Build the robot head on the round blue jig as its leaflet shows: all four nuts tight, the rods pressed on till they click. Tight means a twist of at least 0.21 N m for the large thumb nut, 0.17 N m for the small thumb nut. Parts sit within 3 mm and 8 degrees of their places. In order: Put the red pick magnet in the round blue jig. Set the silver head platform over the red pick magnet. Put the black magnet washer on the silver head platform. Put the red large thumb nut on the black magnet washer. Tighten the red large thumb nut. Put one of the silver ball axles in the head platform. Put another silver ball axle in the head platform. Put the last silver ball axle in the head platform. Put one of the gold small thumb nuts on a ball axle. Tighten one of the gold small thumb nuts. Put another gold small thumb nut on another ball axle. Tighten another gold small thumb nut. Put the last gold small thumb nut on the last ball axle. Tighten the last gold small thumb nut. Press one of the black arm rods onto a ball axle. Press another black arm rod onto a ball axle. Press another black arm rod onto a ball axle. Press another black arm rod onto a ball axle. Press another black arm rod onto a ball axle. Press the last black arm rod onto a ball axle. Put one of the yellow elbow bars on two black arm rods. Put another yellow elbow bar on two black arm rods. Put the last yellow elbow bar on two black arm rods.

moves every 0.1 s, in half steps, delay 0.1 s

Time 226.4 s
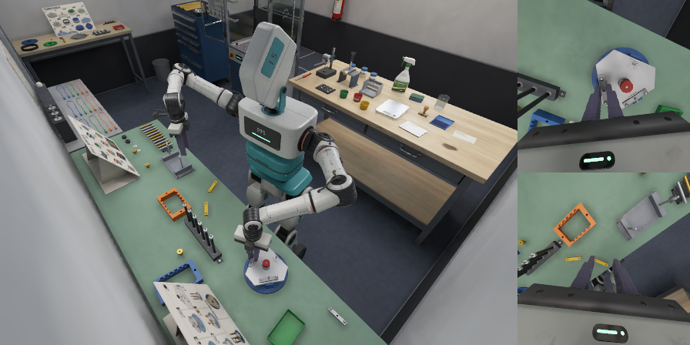C545 R412708491500600500511500599043e404648566 L494752377500600500594500466014e564659387

L500508500
L500506500
hold
hold
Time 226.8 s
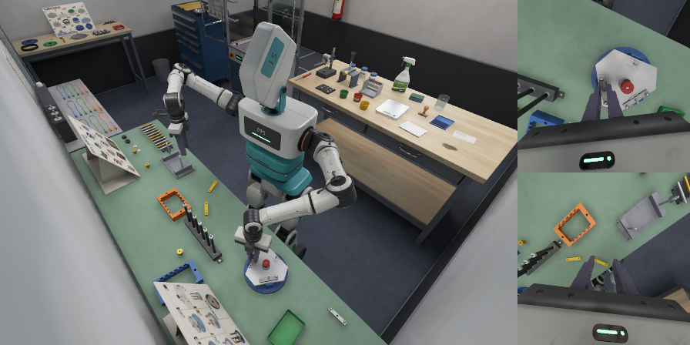C545 R412708491500600500511500599043e404648566 L493753377500600500594500466014e563660387

L500512500
L500522500
L500520500
L500512500
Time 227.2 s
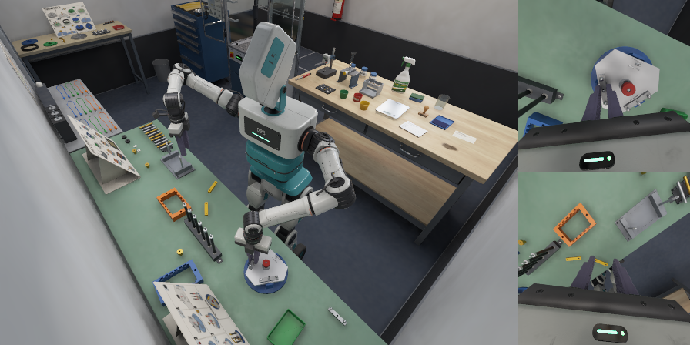C545 R412708491500600500511500599043e404648566 L493757377500600500594500466014e563662386

L500510500
L500508500
L500508500
hold
hold
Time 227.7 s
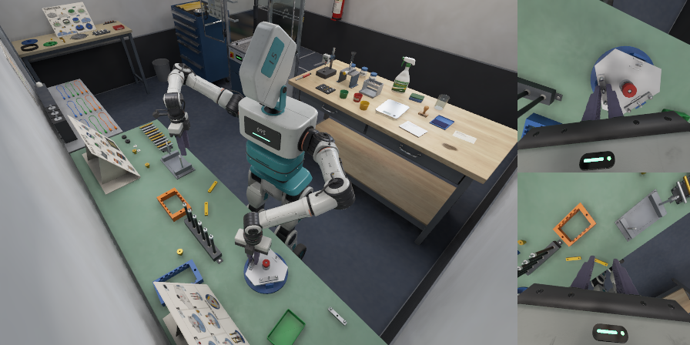C545 R412708491500600500511500599043e404648566 L493757377500600500594500466014e562662386

L501504498500498500500
L503502500
L503502500500498500500
hold
L500502500500502500500
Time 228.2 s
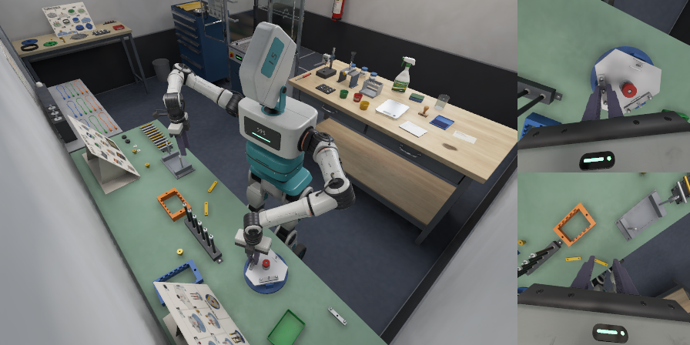C545 R412708491500600500511500599043e404648566 L494757377500600500594500467014e563662386

L496502502500506500500
L496502502500506500500
hold
L500498500500498500500
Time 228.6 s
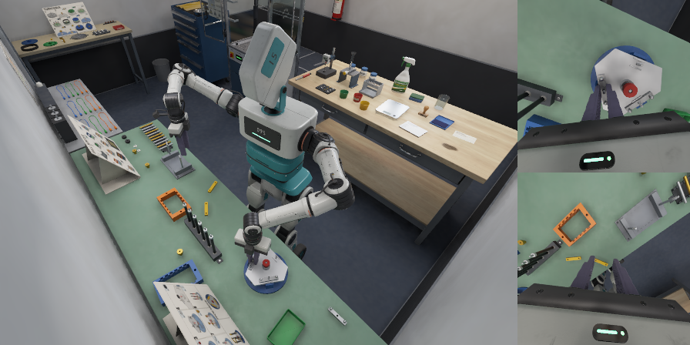C545 R412708491500600500511500599043e404648566 L493758377500600500593500464014e562662386

L501498498
L501502498500498500500
L500504500
hold
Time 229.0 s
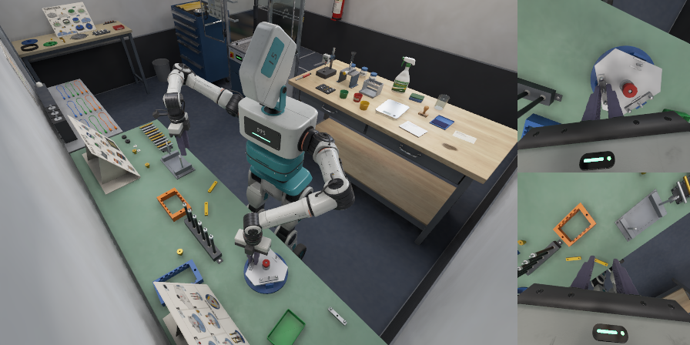C545 R412708491500600500511500599043e404648566 L493758377500600500594500466014e562662386

hold
L500502500500500500515
L500500500500500500514
hold
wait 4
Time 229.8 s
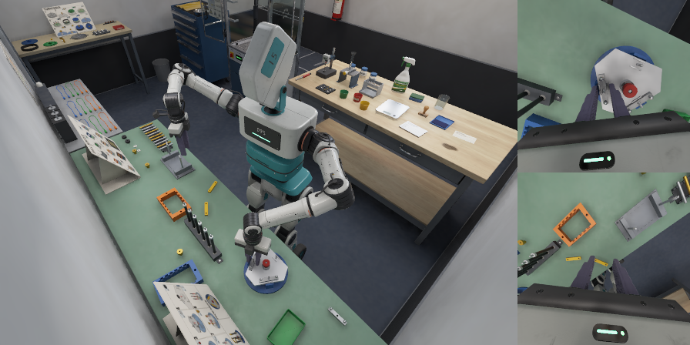C545 R412708491500600500511500599043e404648566 L493758377500600500594500466028e562662386

L500474500
L504446498500498500500
L521432488500492500500
L544434473500484500500e550472509
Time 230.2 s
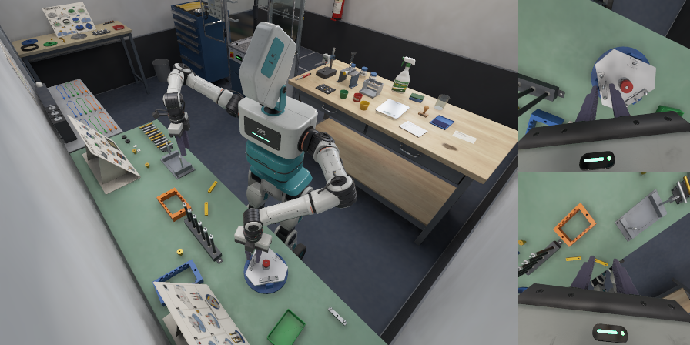C545 R412708491500600500511500599043e404648566 L495748376500600500595500468028e566659387

L572456456500476500500e565484510
L592484445501468498500e577506509
L598504440501462498500e579532508
L600512437500460500500
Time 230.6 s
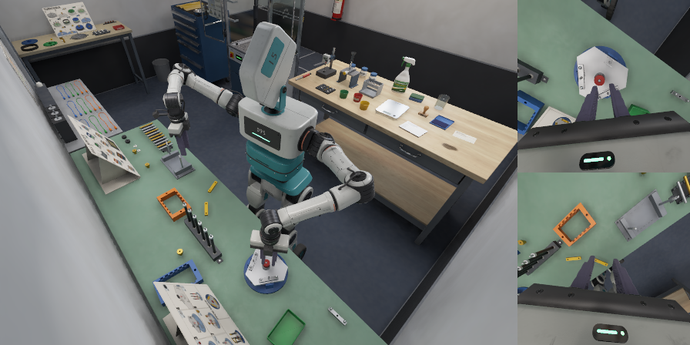C545 R412708491500600500511500599043e404648566 L513743364500600500600500491028e583660389

L600516437500458500500
L601516440501456498500
L598518440500456497500
L598518440498458499500
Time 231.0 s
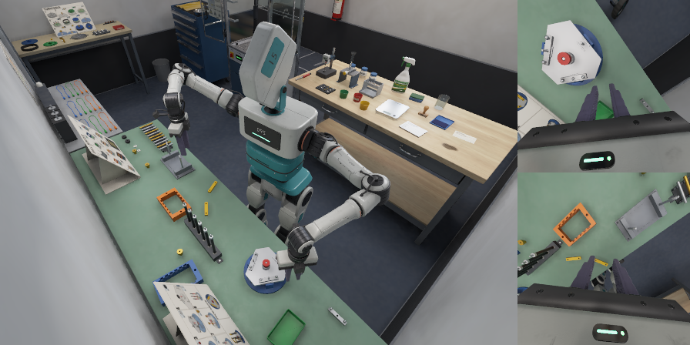C545 R412708491500600500511500599043e404648566 L535747351500600500597500524028e596665393

L598516440498458499500
L599516438500458500500
L595518441500462500500
L590522444498468499500
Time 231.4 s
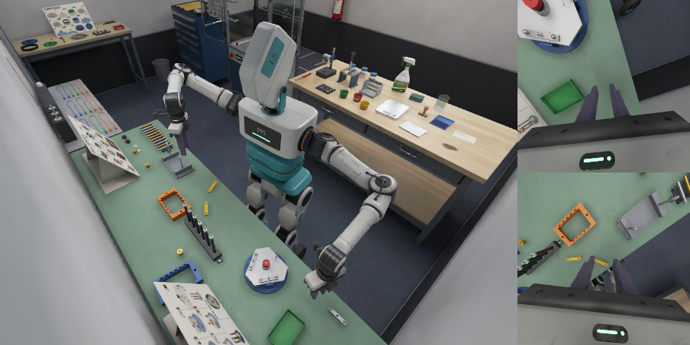C545 R412708491500600500511500599043e404648566 L557750338499600501585500552028e603670396

L576526454498474499500
L559526463498480499500
L539526474498486499500
L522524484498492499500
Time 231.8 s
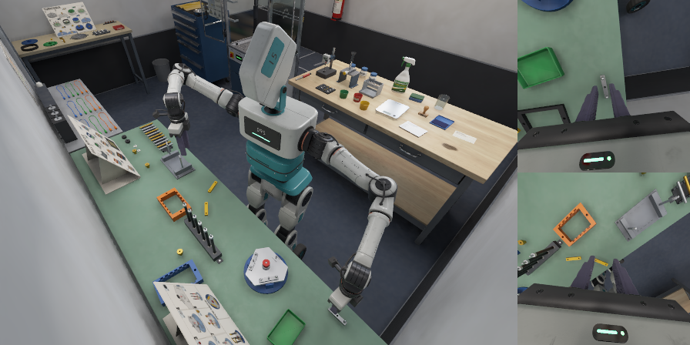C545 R412708491500600500511500599043e404648566 L570756330499600500576500565028e603672396

L510516493
hold
hold
hold
